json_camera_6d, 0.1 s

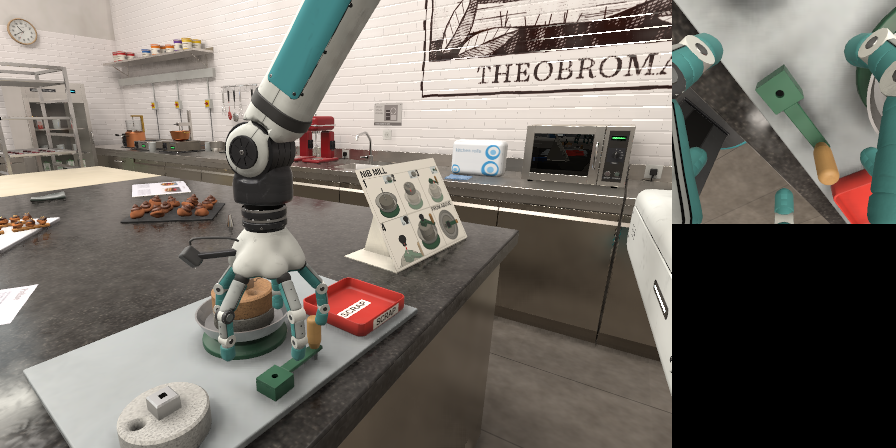R -95 147 563, 0 96 27, 58 -22 79, 135, tips 0 -76 147, 72 -24 147, 44 61 147, -44 61 147, -72 -23 147. Camera 411, -1 -96 -27
{"arm": {"position": [-0.095, 0.147, 0.563], "rotation": [-0.816, -0.153, 0.557, 0.577, -0.220, 0.786], "gripper": 0.135, "thumb": [0.000, -0.076, 0.147], "index": [0.072, -0.024, 0.147], "middle": [0.044, 0.061, 0.147], "ring": [-0.044, 0.061, 0.147], "little": [-0.072, -0.023, 0.147]}}

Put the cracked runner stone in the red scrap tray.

{"arm": {"position": [-0.096, 0.136, 0.561], "rotation": [-0.816, -0.151, 0.557, 0.577, -0.221, 0.786], "gripper": 0.136, "thumb": [0.000, -0.076, 0.147], "index": [0.072, -0.024, 0.146], "middle": [0.044, 0.061, 0.147], "ring": [-0.045, 0.062, 0.147], "little": [-0.072, -0.023, 0.147]}}
